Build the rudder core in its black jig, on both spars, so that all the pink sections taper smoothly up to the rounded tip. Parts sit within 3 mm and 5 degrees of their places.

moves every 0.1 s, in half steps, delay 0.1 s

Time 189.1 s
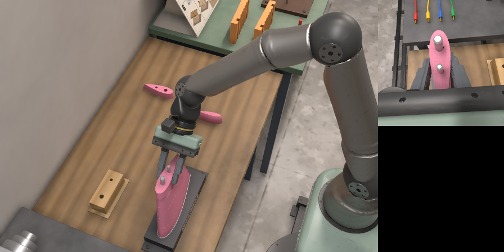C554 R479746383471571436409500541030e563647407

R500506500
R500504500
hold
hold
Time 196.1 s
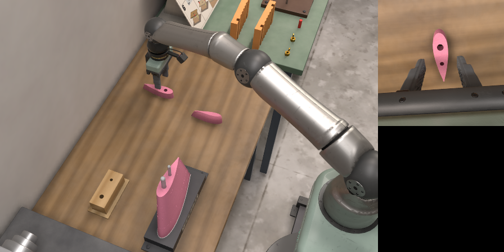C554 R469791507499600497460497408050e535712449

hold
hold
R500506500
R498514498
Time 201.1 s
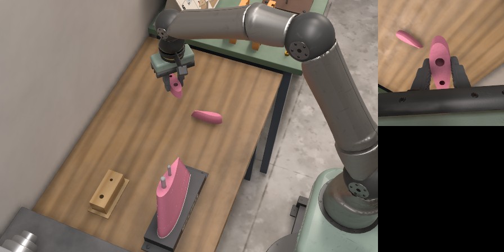C554 R484743458497600500406497466030e556652414

R510462437498530500500
R510468435500530498500
R512474435500530498500
R511476433500530500500
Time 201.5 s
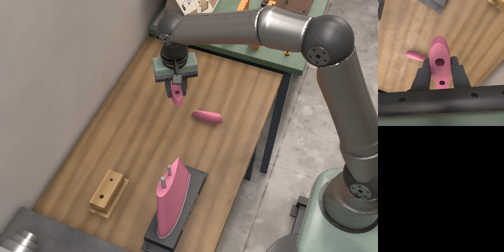C554 R486736445498600500401497486030e560648407

R511476431500530500500
R510480429500530500500
R510482429500530500500
R510482425498530500500
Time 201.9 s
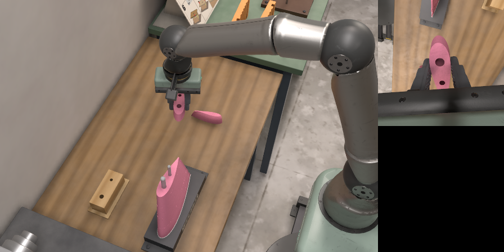C554 R488731427497600501401497513030e568642396

R503482420498530500500
R496486419500526500500
R491494424500518498500
R486500431500514498500
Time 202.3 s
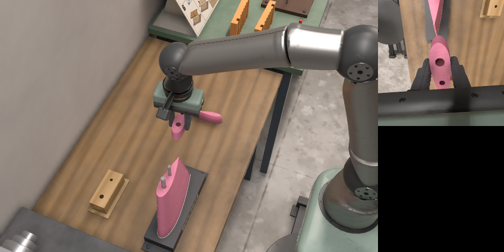C554 R488728410497600501405497532030e571640390

R483502434500510500500
R481504436500506500500
R480504439498506500500
R480502441498506500500
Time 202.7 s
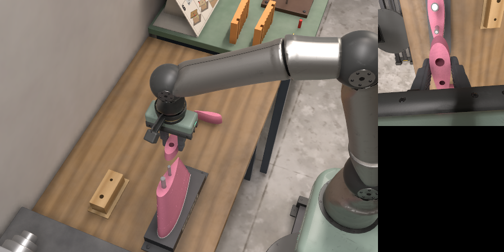C554 R484729395498600501408498538030e569641387

R483500446
R485504454
R489508467
R491514477
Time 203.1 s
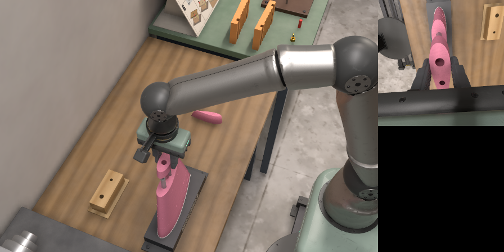C554 R480730385498600501408498539030e566642385

R495516485500502502500
R496516489
R499510494500500500500
hold
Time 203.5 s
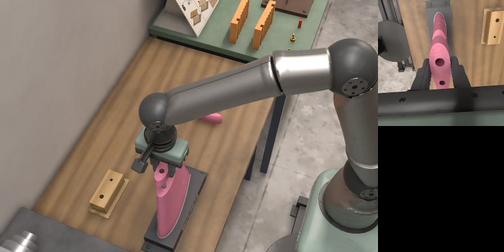C554 R479733383497600501408497540030e564642385

hold
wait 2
R498502500
R498504498
R500504500
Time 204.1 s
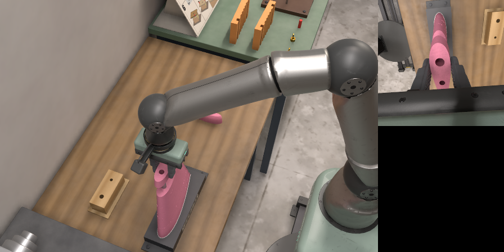C554 R479733382497600501408497540030e564642385

R502506500
R500508502
R498512500
R500512500
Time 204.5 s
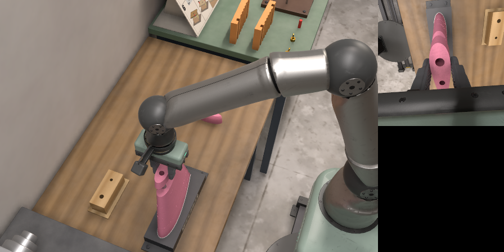C554 R479735383497600501408497540030e563643385

R500496500
hold
hold
hold
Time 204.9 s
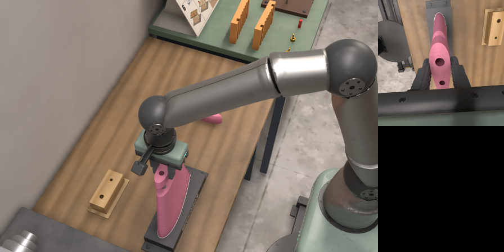C554 R479735383497600501408497540030e563642385

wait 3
R502500500
R504502499
hold
R500504500
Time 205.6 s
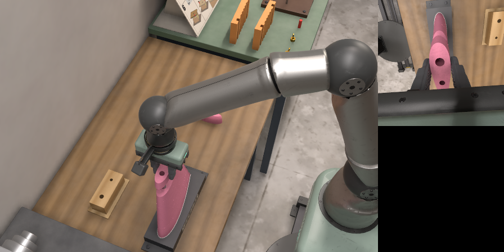C554 R480735383497600501408497540030e564642385

R498506500
R500506500
R500506500
R500506500
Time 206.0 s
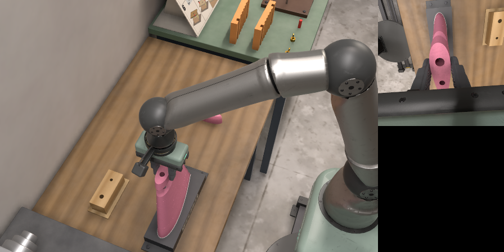C554 R480736383497600501408497540030e563643385

R500510500
R500510500
R498510500
R498510500500502500500
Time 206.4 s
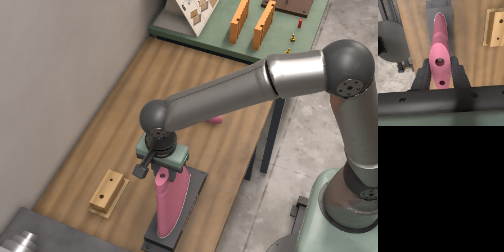C554 R479738383497600501408497540030e562643385

R500512500
R502512500
R500510500
R500510500
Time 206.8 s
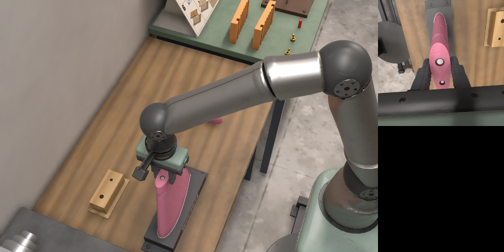C554 R479741383497600501409497541030e561643385

R500510500
R500510500
R500510500
R500512500
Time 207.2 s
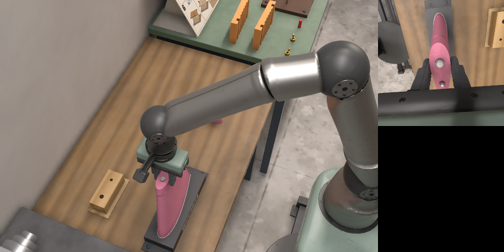C554 R479743383497600501409497541030e561644385

R500512498
R500510498
R500508500
R500506502
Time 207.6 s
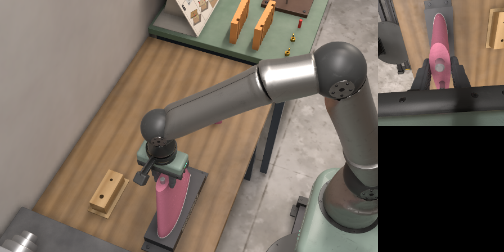C554 R479745382497600501409497541030e560644385

R500500500
hold
hold
hold
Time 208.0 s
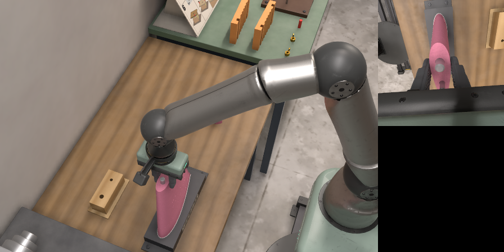C554 R479745382497600501409497541030e560644385

hold
hold
R500500502500500500522
hold
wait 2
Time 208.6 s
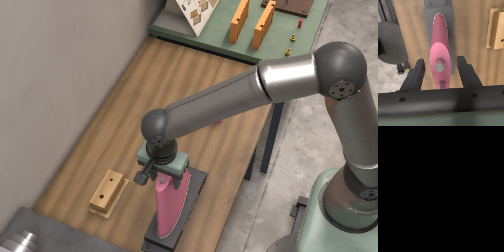C554 R479745383497600501409497541052e560644385

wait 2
R500486500
R502472502
R502460502
R503456504500498500500
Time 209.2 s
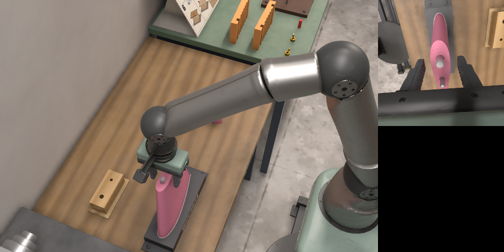C554 R480741383497600501409497541052e562643385

R505458515500494500500
R510468531500490500500
R516480552500484500500
R523490567500480500500
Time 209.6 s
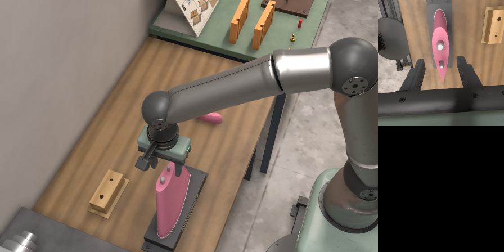C554 R481733388497600501406497535052e567641386

R528496578500476500500
R528498580500472500500
R527502576500470500500
R526506568502470498500
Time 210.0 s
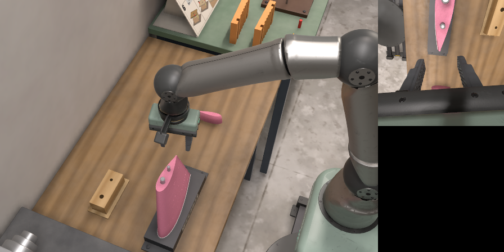C554 R488732405497600500401497516052e571640390

R523510565502470500500
R520514561500468500500
R519518557500468500500
R519524553500470500500
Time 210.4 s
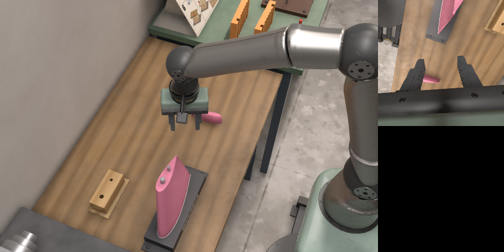C554 R493734420497600499400497491052e572640394

R520526549500470500500
R520526549502470500500
R518528548502470500500
R518532548500470500500
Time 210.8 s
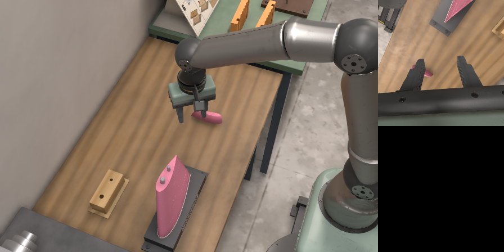C554 R498740431497600499405497468052e571641398

R518534549500468500500
R518532548500468500500
R515534546500470500500
R518536548500470500500
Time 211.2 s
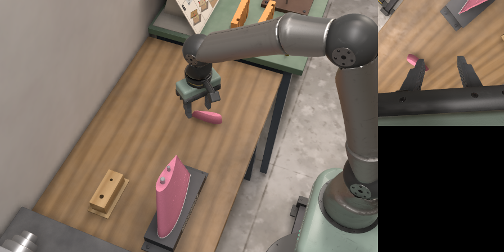C554 R501747442498600498416497446052e568643403

R518538549502470500500
R518538549502470500500
R514538552500470500500
R514538552500470500500
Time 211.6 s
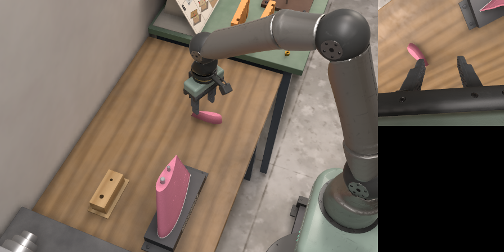C554 R505756453498600498431497428052e566647411

R514540552500470500500
R514542550500470500500
R512546551500468500500
R512548549500470502500
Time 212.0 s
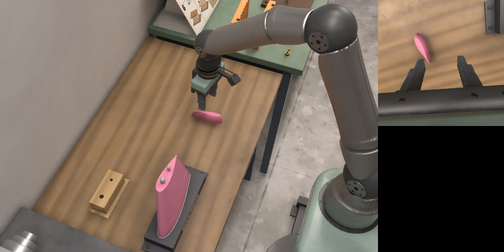C554 R509765465499600497450497414052e563652421

R513556544502474502500
R512562540502476500500
R508556531500484500500
R508548521500492500503
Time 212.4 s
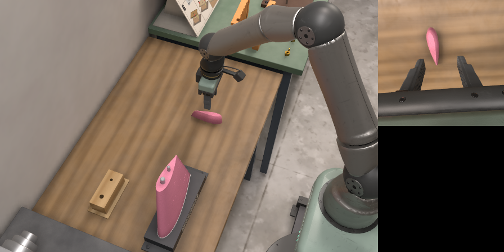C554 R511778475499600497468497405052e561659430

R506544511500496500500
R502542508500496500495
R501534506
R503524504
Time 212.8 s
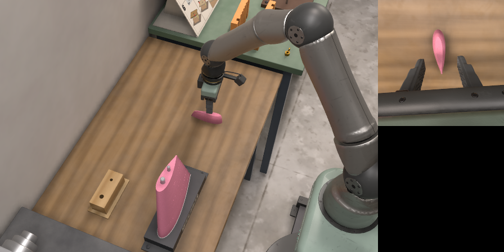C554 R512788478500600497472497404050e558664435

R502512502
R500504500
hold
hold
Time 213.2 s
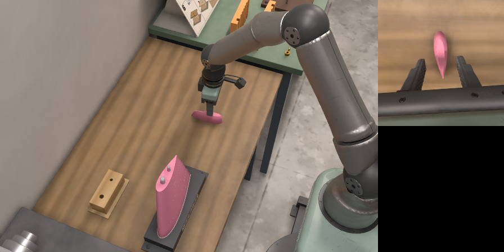C554 R512790478500600497472497404050e558664436

R500506500
R498514500
R498522500
R498526500500500500503
R498530502e495516515
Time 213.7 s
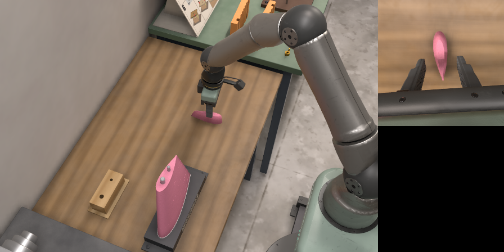C554 R512793478500600497472497404050e556666437

R500532502502502500494
R500530502
R500528500
R500526502
